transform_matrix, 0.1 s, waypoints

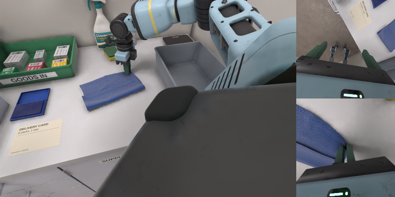R 543 -496 15, 1 0 -100, 26 -96 0, 9. L 498 -2 272, 0 0 -100, 0 -100 0, 110. Camera 182 -67 450, 33 -57 -75, -86 -50 0
right matrix: 0.965 0.263 0.006 0.543 0.263 -0.965 0.000 -0.496 0.006 0.002 -1.000 0.015; gripper: 0.009
left matrix: 1.000 0.002 0.000 0.498 0.002 -1.000 -0.001 -0.002 0.000 0.001 -1.000 0.272; gripper: 0.110

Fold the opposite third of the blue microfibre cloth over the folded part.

right matrix: 0.964 0.266 0.005 0.541 0.266 -0.964 -0.001 -0.492 0.005 0.002 -1.000 0.011; gripper: 0.004
left matrix: 1.000 0.002 0.000 0.499 0.002 -1.000 0.000 -0.003 0.000 0.000 -1.000 0.272
